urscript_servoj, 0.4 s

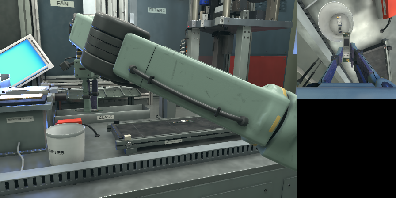R joints -12 112 92 59 70 99 -68, 824 -199 954, -1 0 -100, 36 -93 0, 19. Torso joints 580. Camera 342 363 1124, 43 -88 -20, -90 -44 1
servoj([-0.2181, 1.9489, 1.6104, 1.0211, 1.2212, 1.7361, -1.1876])
rq_move(214)
set_torso([0.580])

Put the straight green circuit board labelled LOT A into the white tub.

servoj([-0.2171, 1.9015, 1.6540, 0.8476, 1.2687, 1.7301, -1.0554])
rq_move(235)
